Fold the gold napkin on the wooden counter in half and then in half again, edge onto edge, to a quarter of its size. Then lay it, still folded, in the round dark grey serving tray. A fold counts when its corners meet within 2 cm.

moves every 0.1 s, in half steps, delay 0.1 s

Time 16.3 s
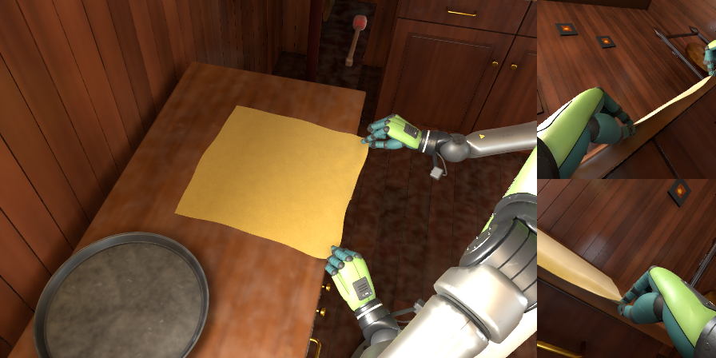C551 R562726473426562527442421521000t515540625i517550625m506544572r490540564l479539558e696704465 L533726387458544579521590462000t515461626i517447626m507455563r490458556l478458551e519678283

R485452507498500496500m500500497 L485454505
R470446511497500493500m500500497r500500497e466464560 L467446510
R457440517496498491500m500500497r500501497l500500498 L456442515
R452436520495498489500m500500497l500500498 L451436518
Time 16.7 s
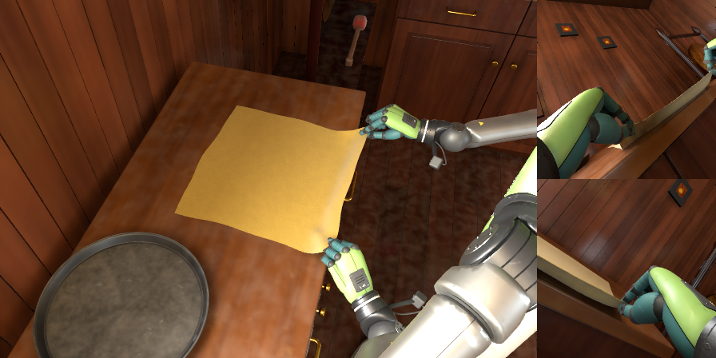C551 R559716474428564526440423522000t515541625i517550625m506544569r490540561l479539555e692699473 L530717388458544579521590461000t515461626i517448626m507455563r490457556l478458551e517672280

R446432520496500486500t503521491m500500497r500501497l500501498 L444434521499498498500
R438434524495500485500m500500497l500501498 L436434524498498495500
R430436525494500483500r500501498 L429436528495496489500
R426438527493500484500m500501498l500501499 L423438528492494482500
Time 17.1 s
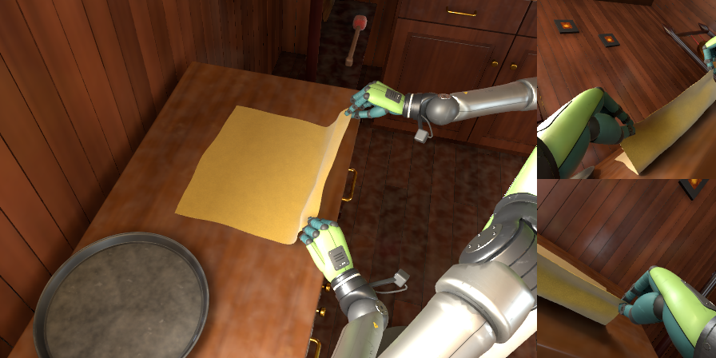C551 R547702478434571524433430524000t514541625i517550625m506544565r490541557l479540552e678690486 L518703393458546579523589461000t515461626i517448626m507455563r490457556l478458551e516660277

R423444528493498484500r500501499e409440541 L419444530490492478500
R419450530494498483500r499502499l500501499 L417450531490490478500
R422464531494500483500 L419466530489490476500
R431482527493500485500 L429482528488490474500
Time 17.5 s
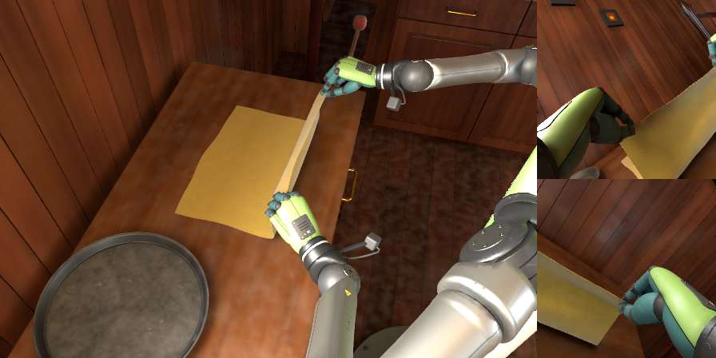C551 R530691484444580520424440526000t514541624i517550625m506545563r490542556l478541551e657678494 L501691399462557573538582457000t514461626i517448626m507455563r490457556l478458551e515651276

R444494521495500489500 L438492524487488471500
R455500518497500493500 L449498519487488471500
R459504516497500493500 L455502518486488469500
R459508516497500493500 L457506517486488469500
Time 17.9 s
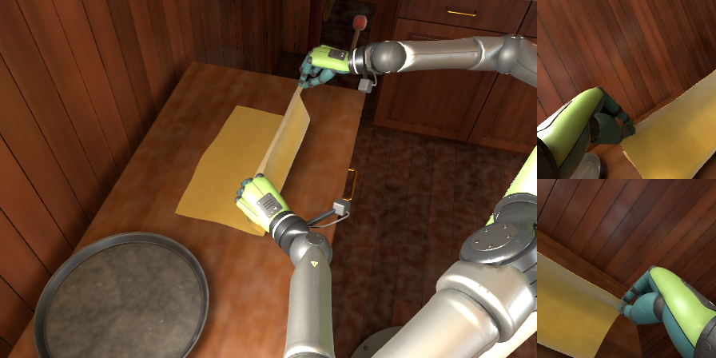C551 R517688489451586517419448528000t514541624i517550625m506545563r490543556l478541551e643672495 L488689404470570565557568454000t514461626i517448626m507455563r490457556l478458551e513652278

R459510516499500494500e459484497 L455510518486488469500
R461514516499500494500 L456512515486488469500
R461516516498500495500 L457516517486490469500e478502534
R461518516497500493500 L455518518486488469500
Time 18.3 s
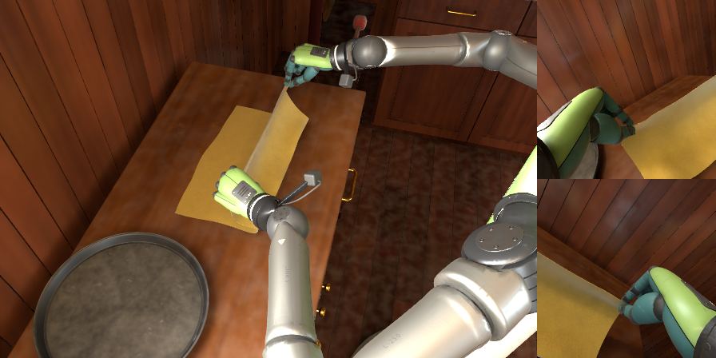C551 R509691492456588515416453528000t514541624i517550625m506545563r490543556l478541551e634669494 L478691407483582555575547454000t514461625i517448626m507455563r490457556l478458551e509654284

R459522516499500492500 L455522518487488471500
R458524515499500494500 L457526517487490471500
R472518511498500496500 L470518511490492478500
R489506505
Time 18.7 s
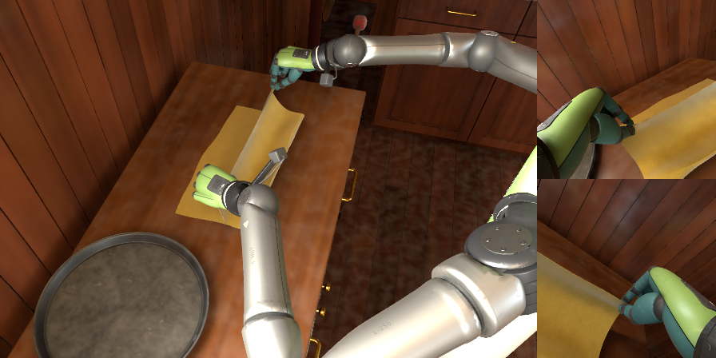C551 R500696495461591513414459529000t514541624i517550625m506545563r490543556l478541551e625668491 L469696410498589546587524457000t514461625i517448626m507455563r490457556l478458551e504655293

L500500500
hold
hold
hold
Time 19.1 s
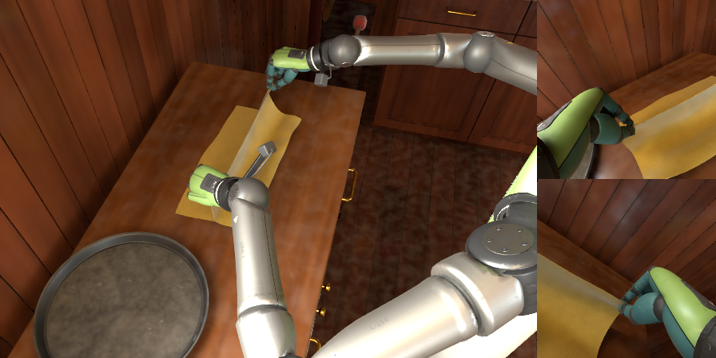C551 R498696495461591513413459529000t514541624i517551625m506545563r490543556l478541551e623668490 L468697411501589545588520458000t514461625i517448626m507455563r490457556l478458551e503656295

hold
hold
R477522508 L475520509496496491500
R455542516 L451540518492494482500
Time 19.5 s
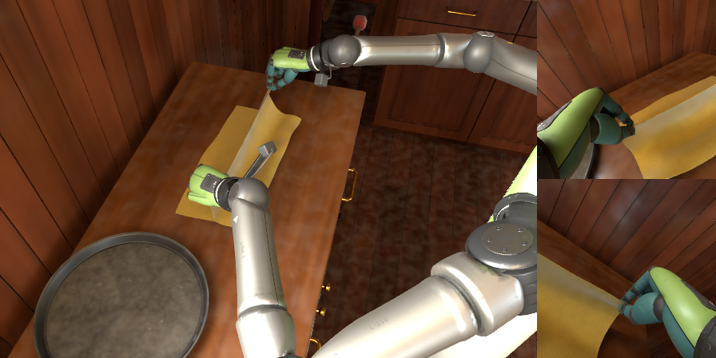C551 R498697496461591513414459529000t514541624i517550625m506545563r490543556l478541551e623668490 L467697411502590545589519458000t514461625i517448626m507455563r490457556l478458551e503656295

R447552519 L442550522490492478500
R455548516 L452548520491492480500
R458546515 L457548517491492480500
R460548514 L457548517492494482500
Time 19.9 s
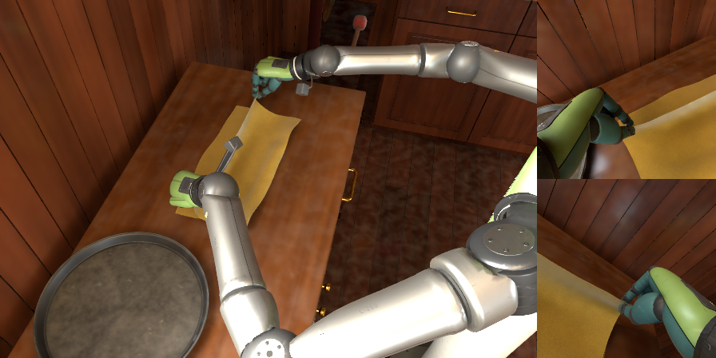C551 R487708499462592513413460529000t514541624i517550625m506545563r490543556l478541551e614670484 L457708415514591539593502462000t514461625i517448626m507455563r490457556l478458551e500659305

R466544513 L463544515493494485500
R472542511 L470542511492494488500e492508541
R477536508 L475538509493496490500
R481530506 L479530507497496493500
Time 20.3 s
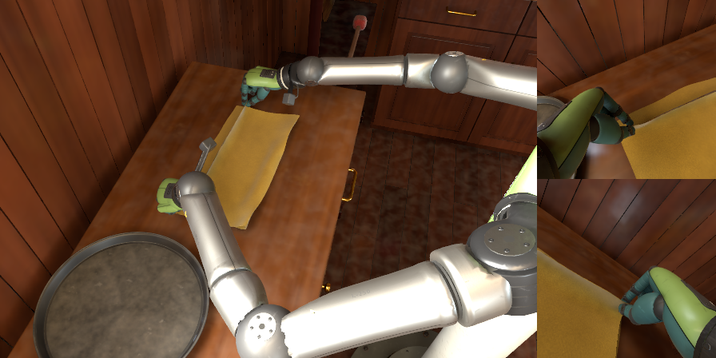C551 R480717502462591513413460529000t514541624i517550625m506545563r490543556l478541551e604671476 L449718418523591535594489466000t514461625i517448626m507455563r490457556l478458551e498662315

R489518505 L488520503498498496500
hold
hold
R500498500500502500500
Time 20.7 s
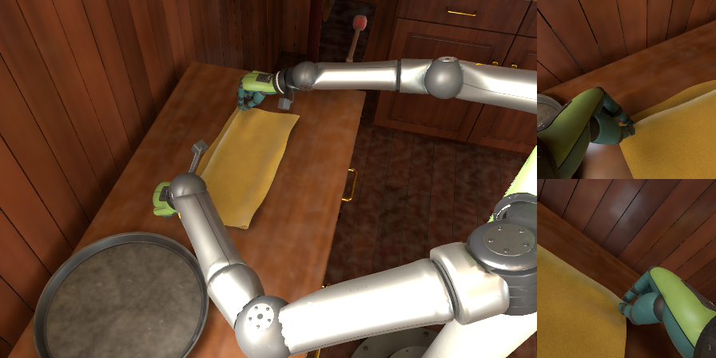C551 R478720502461591513413459529000t514541624i517550625m506545563r490543556l478541551e599672471 L447721419526590534593486467000t514461625i517448626m507455563r490457556l478458551e497664319

R500500500
hold
hold
Rt503520492 Lt503476490i503522490
R500498500t502510496i501490496m500500502r500499502l500499501 Lt502487494i501511495m500500503r500501502l500501501
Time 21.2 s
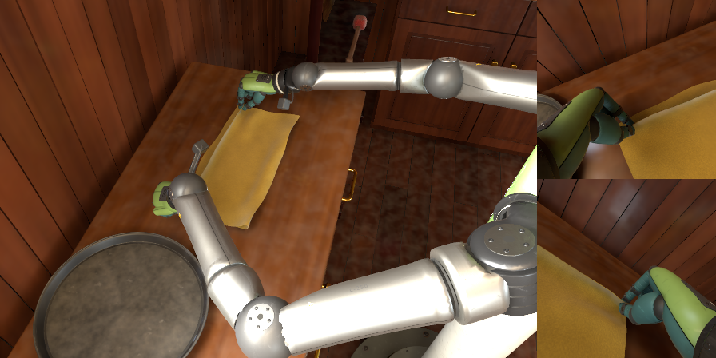C551 R478720502462591513414459530000t514541624i517550625m506545563r490543556l478541551e599672471 L447721419525591534594486467000t514461625i517448626m507455563r490457556l478458551e497664319

R498496501t501490500i499511501m500499507r500499503l501499503 L498498501t501507499i499491500m500501506r500502506l501501503
R498494501t501476500i498525500m500500508r500498508l501498507 Lt501522499i498477499m500501510r500501506l501503506
R496494502t502475500i499527499m500500506r500499505l501499505 L496498502t502525500i499474500m500501508r500502508l501502507
R495494502i499520499 L495496502t500519500i499481500
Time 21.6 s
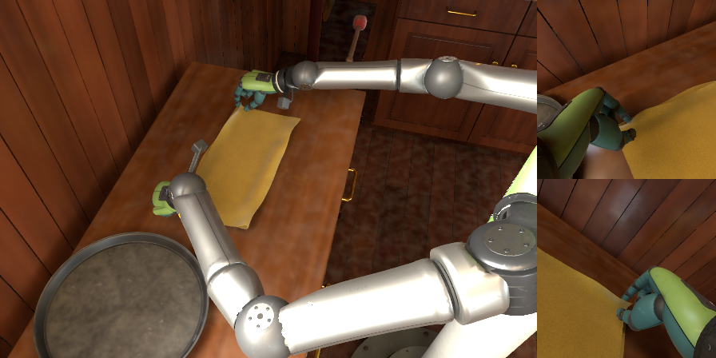C551 R478720502462591513414459530012t515528625i516565626m506544570r490541561l479539555e599672471 L447721419525591534594486467011t515472624i516434626m507457571r490458561l479461555e497664319

R490490502t500493500i500507500m500500502r500500502l500500502 L491492504t500507500i500493500m500500502
R491484504m500499503 L491486504l500500501
R490468502r500500502 L493472503i500501500
R494456501499498498500r500500502l501500502e498472510 L497460503498500501500
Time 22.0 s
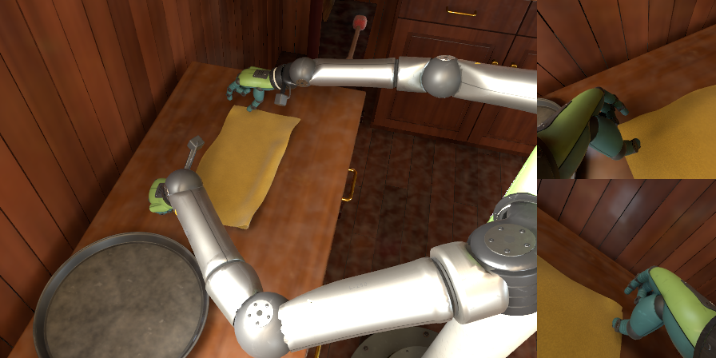C551 R476717503462591513414460530030t515516624i515578626m506544573r490541564l478539558e597670470 L445718419525591534594486467030t515484624i515422626m507457574r490460566l479461559e497663320

R506464484500488491500e506472519 L519464509492498506500
R519482469501478482500r500499501 L542478514485496511500
R524494461499474478500r500499501 L552488518482496513500
R524494461496472477500 L551490516480496514500
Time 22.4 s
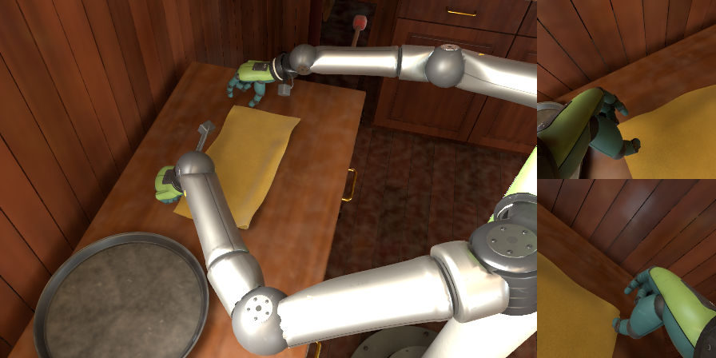C551 R478711499469594510408467520030t515516625i515577626m506543574r490541566l479539560e598665473 L450712421520594528595489470029t515484624i515423626m507457574r490460566l479461559e496660321

R523496459496472477500 L551494516480496514500
R523498459496472477500 L551496516482496513500e496490530
R524504461496472477500 L551504516482498513500
R524508461496472477500 L551506516480498514500
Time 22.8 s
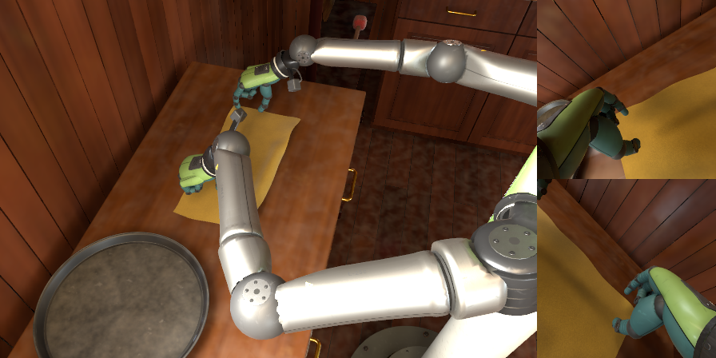C551 R484710490484599503401484500030t515516625i515577626m506543574r490540566l479539560e599663475 L461711425509599514597494475029t515484624i515423626m507457574r490460566l479461559e495659326

R521514460499472478500 L552512518480496514500
R519516460499474478500 L549512517482496513500
R513510476499486487500 L528508509488498508500
R505502491 L510502502
